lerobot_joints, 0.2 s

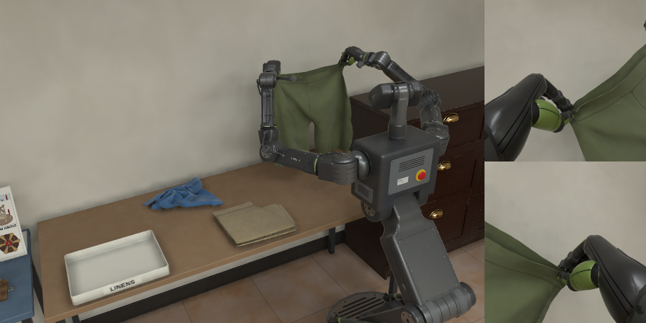R joints 100 41 -54 94 45 -62 40, 622 -179 562, 75 16 -64, 63 13 77, 0, tips 15 38 125, 22 51 126, 3 49 125, -13 47 122, -28 50 110. L joints 85 28 -21 81 65 -66 -3, 627 169 561, 63 -44 -64, -52 37 -77, 0, tips 18 -37 124, 21 -50 126, 7 -47 125, -13 -47 121, -28 -49 109. Torso joints 381. Base. Camera -1165 1132 1166, 82 -35 -45, -42 -91 -6
{"right_j1.pos": 99.9, "right_j2.pos": 41.4, "right_j3.pos": -54.4, "right_j4.pos": 94.0, "right_j5.pos": 45.5, "right_j6.pos": -62.0, "right_j7.pos": 39.9, "right_grip.pos": 0, "right_thumb_x.pos": 14.8, "right_thumb_y.pos": 38.4, "right_thumb_z.pos": 124.9, "right_index_x.pos": 21.9, "right_index_y.pos": 51.0, "right_index_z.pos": 125.9, "right_middle_x.pos": 3.3, "right_middle_y.pos": 48.5, "right_middle_z.pos": 125.2, "right_ring_x.pos": -12.7, "right_ring_y.pos": 47.1, "right_ring_z.pos": 121.8, "right_little_x.pos": -27.8, "right_little_y.pos": 49.5, "right_little_z.pos": 109.7, "left_j1.pos": 84.6, "left_j2.pos": 28.3, "left_j3.pos": -20.6, "left_j4.pos": 80.7, "left_j5.pos": 65.1, "left_j6.pos": -65.6, "left_j7.pos": -2.7, "left_grip.pos": 0, "left_thumb_x.pos": 17.6, "left_thumb_y.pos": -37.1, "left_thumb_z.pos": 123.9, "left_index_x.pos": 21.0, "left_index_y.pos": -50.1, "left_index_z.pos": 125.6, "left_middle_x.pos": 7.4, "left_middle_y.pos": -47.4, "left_middle_z.pos": 125.5, "left_ring_x.pos": -12.5, "left_ring_y.pos": -47.2, "left_ring_z.pos": 121.2, "left_little_x.pos": -27.8, "left_little_y.pos": -49.3, "left_little_z.pos": 109.0, "t1.pos": 380.6, "forward.pos": 0.0, "left.pos": 0.0, "turn_left.pos": 0.0}

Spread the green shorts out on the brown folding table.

{"right_j1.pos": 99.9, "right_j2.pos": 41.4, "right_j3.pos": -54.3, "right_j4.pos": 94.0, "right_j5.pos": 45.5, "right_j6.pos": -62.0, "right_j7.pos": 39.9, "right_grip.pos": 0, "right_thumb_x.pos": 19.1, "right_thumb_y.pos": 72.8, "right_thumb_z.pos": 107.3, "right_index_x.pos": 18.5, "right_index_y.pos": 29.5, "right_index_z.pos": 115.7, "right_middle_x.pos": 4.9, "right_middle_y.pos": 40.7, "right_middle_z.pos": 120.6, "right_ring_x.pos": -12.7, "right_ring_y.pos": 47.3, "right_ring_z.pos": 121.8, "right_little_x.pos": -27.8, "right_little_y.pos": 49.5, "right_little_z.pos": 109.7, "left_j1.pos": 84.6, "left_j2.pos": 28.3, "left_j3.pos": -20.6, "left_j4.pos": 80.7, "left_j5.pos": 65.1, "left_j6.pos": -65.7, "left_j7.pos": -2.7, "left_grip.pos": 0, "left_thumb_x.pos": 19.0, "left_thumb_y.pos": -68.0, "left_thumb_z.pos": 108.9, "left_index_x.pos": 18.9, "left_index_y.pos": -29.6, "left_index_z.pos": 116.1, "left_middle_x.pos": 4.7, "left_middle_y.pos": -38.1, "left_middle_z.pos": 120.0, "left_ring_x.pos": -12.5, "left_ring_y.pos": -47.2, "left_ring_z.pos": 121.3, "left_little_x.pos": -27.7, "left_little_y.pos": -49.3, "left_little_z.pos": 109.0, "t1.pos": 380.7, "forward.pos": -0.1, "left.pos": -0.2, "turn_left.pos": 0.0}
